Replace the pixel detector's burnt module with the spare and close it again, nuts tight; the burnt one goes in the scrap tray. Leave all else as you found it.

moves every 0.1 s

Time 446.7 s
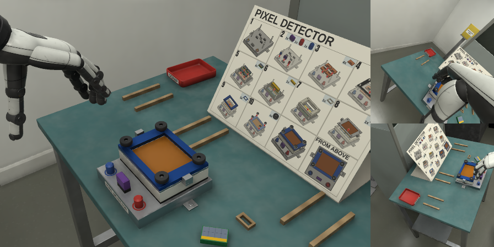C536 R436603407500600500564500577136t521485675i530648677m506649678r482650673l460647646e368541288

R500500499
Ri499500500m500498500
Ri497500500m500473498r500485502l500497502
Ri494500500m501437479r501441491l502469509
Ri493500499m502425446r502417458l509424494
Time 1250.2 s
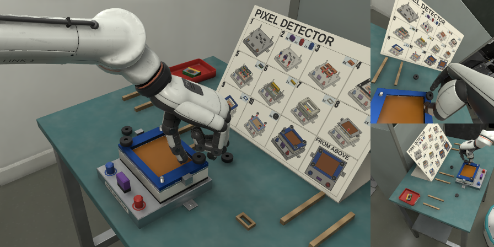C536 R505627402499600499598501521021t521537676i522597678m509562605r486557594l470556585e395540328

R500499499501476499500
R500499498501477499500
R501499498501478500500
R501499499501479500500
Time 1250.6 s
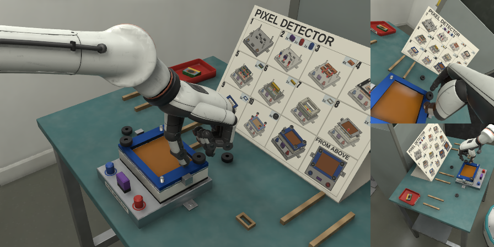C536 R505627402500600498585501553021t521537676i522597678m509562605r486557594l470556585e393540328

R500499499501479500500
R500499499501479500500
R501500499501478500500
R501500499501476501500
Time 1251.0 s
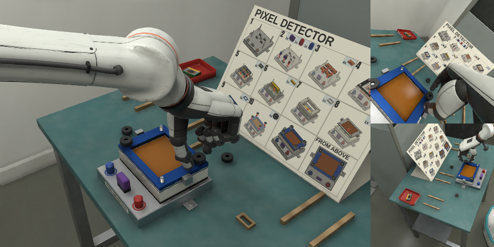C536 R505627402501600498562501578021t521537676i522597678m509562605r486557594l470556585e396540330

R500499499501476501500
R500499500501476501500
R500500500501472501500
R501500499501466501500
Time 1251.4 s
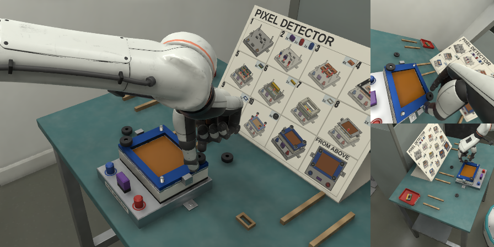C536 R504627402502600499525500597021t521537676i522597678m509562605r486557594l470556585e404540334

R501499499500463501500
R500499500500460502500
R500500500500457502500
R501501499500464502500
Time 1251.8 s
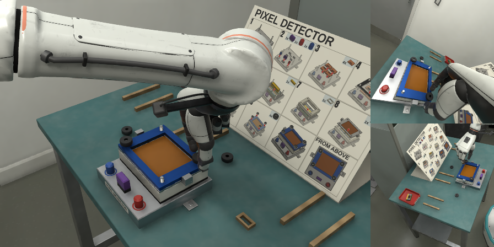C536 R505626401503600501465500594021t521537676i522597678m509562605r486557594l470556585e422543339

R501502499499475502500
R500502500499487502500
R499501500
hold
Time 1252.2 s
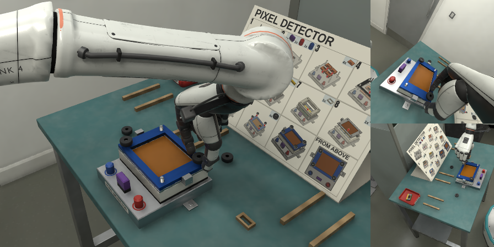C536 R505627401501600500449500586021t521537676i522596678m509562605r486557594l470556585e430545342

Rt500501500i500497500
Rt500504500i500494500
Rt500504500i500494500
Rt500504500i500494500
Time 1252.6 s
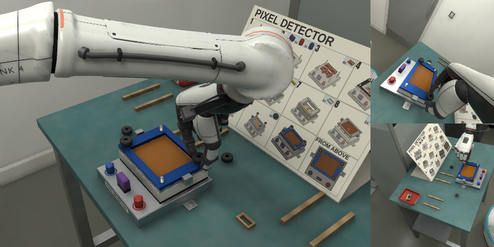C536 R505627401501600500449500586015t521540676i522591678m509562605r486557594l470556585e430546342

Rt500504500i500494500
Rt500504500i500499499
Rt500504500
Rt500500499i501495499
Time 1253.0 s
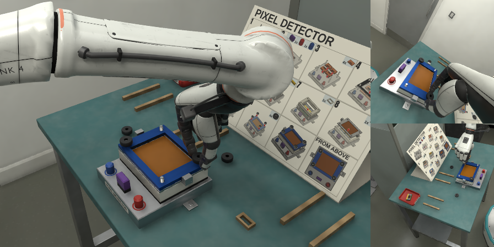C536 R505627401501600500449500586011t521544677i521590678m509562605r486557594l470556585e430546342

Rt500503499i501490499m500499499r500500498l500500499
Rt501506498i502487497m500499495r500500496l501500496
Rt501509498i502487496r500500496
R500499499500505500500m500500495r500500496l501501496
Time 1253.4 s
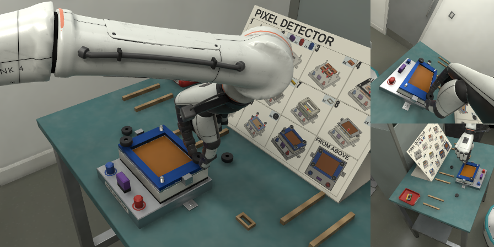C536 R505627402500600500450500587009t521544676i522587678m509562601r486557590l470556581e430546342

R500499498500512500500m500500495r500500496l501501496
R500499498500521499500r500501496
R500499499500528499500m500500496r500501496l500501497
R500499498500531499500i501488497m500500496r500501496l500500497
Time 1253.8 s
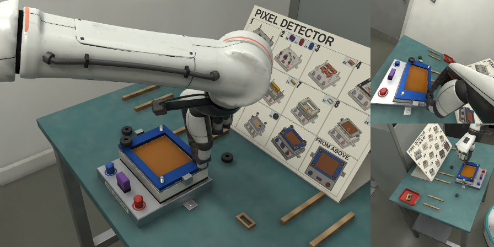C536 R505627402500600499482501598009t521544676i522587678m509562595r486558585l470558576e422543339

R500499498501532499500m500500496r500501496l500501497
R499499498501532499500m500500496r499501496l500501497
R499499498500532498500
R500500498500532498500m500502498r499502498l499501498
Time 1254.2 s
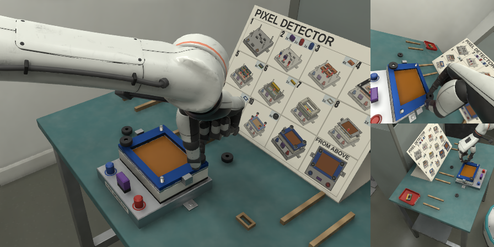C536 R505627402499600499530501595009t522545676i522588679m510562590r486559580l469559573e408540335

R499500498500531498500
R499500498500529499500
R499500498500525499500
R500500498500524499500
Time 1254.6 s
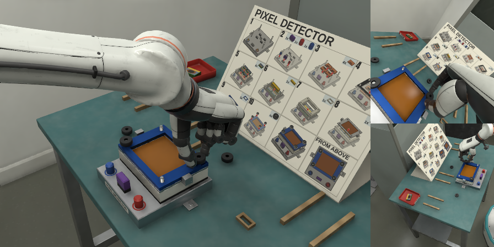C536 R505627402499600500566501575010t522545676i522588679m510564590r485560579l468559572e397540331

R500500498499523499500
R499500499499522499500
R499500499499522499500
R499500498500522499500
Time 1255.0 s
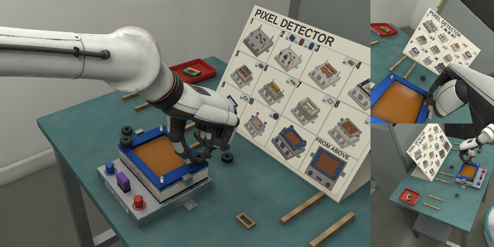C536 R505627402499600500588501548010t523545676i522588679m510564590r485560579l468559572e393540328

R499501499500522499500
R499501499499523500500
R499501499499525500500
R499501499499527500500t498507498m500500499r500501500
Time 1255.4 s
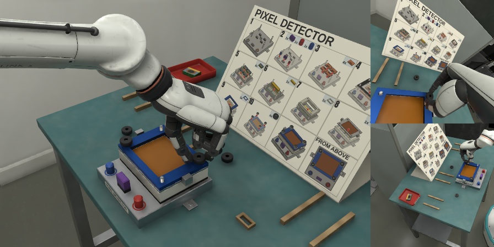C536 R505627402500600501598500519010t523545676i522588679m510564590r485560579l468559572e394540327

R499500499499529500500
R499501499499531500500
R499501499499532500500
R499500500499532501500
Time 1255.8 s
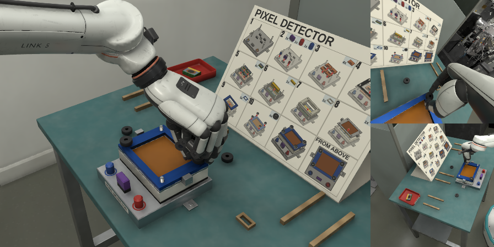C536 R505627402501600502594500467010t522544676i522587679m510564589r486561580l468559572e401540333

R499501500498531501500
R499501499498531501500
R499500499499531501500
R499501499500532501500
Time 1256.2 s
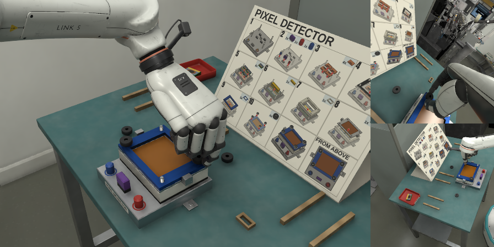C536 R506627402501600501568500427010t522544676i522587679m510564589r486561580l468559572e411541344

R499501499499531501500
R499500499499530502500
R499501499500525502500
R498501499500518501500
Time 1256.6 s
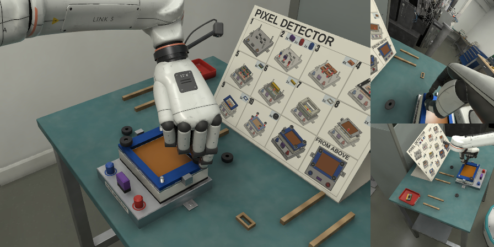C536 R506627402501600501532501405010t521544676i522587678m510564589r486561580l468559572e420545354

R498501499499510501500
hold
R498501499500500501500
hold
hold
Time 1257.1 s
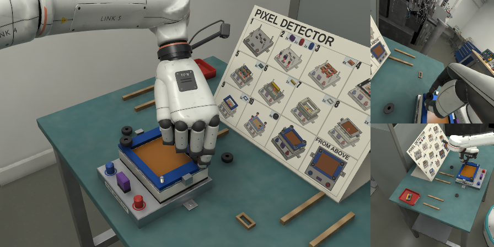C536 R506627402501600500526500404010t522543676i522586678m510564589r486561580l468559572e422546357

R499499499500500500500
hold
hold
hold
R499499499500500500500
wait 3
Rt500507499i501492498
Rt500502499i500497499
Rt500499500i500501500
Rt500499500i500501500
Rt500498500i500502500
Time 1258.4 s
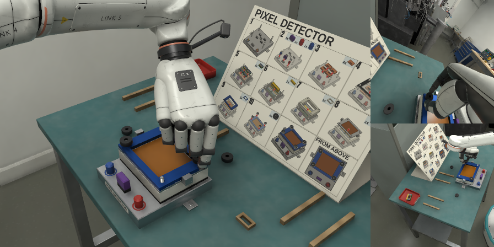C536 R506627401501600500526500403013t522542676i522588679m510564589r486561580l468559572e422546357

Rt500498500i500502500
Rt500495500i499507500m500499502r500499502l500499502
Rt500495500i499508499m500500503r500500505
Rt500497500m499498510r500498505l501499506
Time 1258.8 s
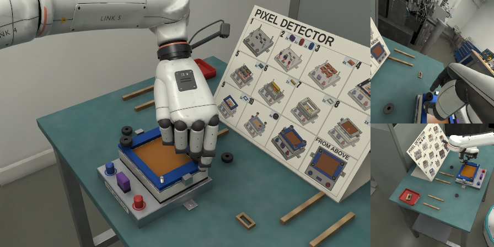C536 R505627401501600500526500403022t521536676i521596678m510563591r486560583l468558574e422546357

Ri500502500m499499507r500497509l502498509
R500499499500499500500m500497507r500498507
R500497500500492501500m500498505r500499506l501498504
R500496500500484501500m500499505l500500502
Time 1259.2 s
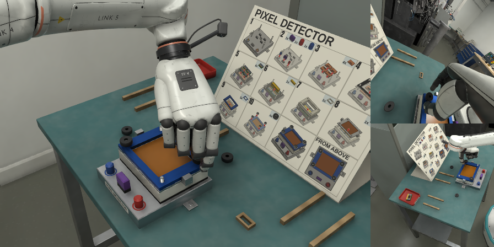C536 R506627402500600500534500406021t521536676i521597678m509559601r486557592l470556583e422546356

R499496499500472500500r500500502l500500502
R499498499501458500500m500501502
R498498499501451499500m500501502r500500501
R498498499501451499500m500501502
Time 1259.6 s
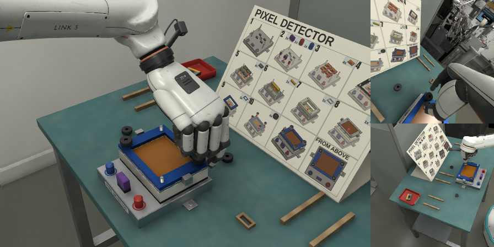C536 R505626402499600500583501444021t521536676i521597678m509560604r486557593l470556584e410541343

R498498499501453499500m500501502
R499498499501454499500m499502502
R499498498501459499500
R499498498502468499500
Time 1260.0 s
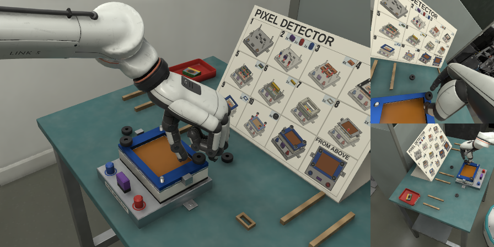C536 R505626402499600498600501506022t521536676i522597678m509562605r486557594l470556584e397540330

R500499499502474499500
R500499499502476499500
R500499499502477499500
R501499499501478500500
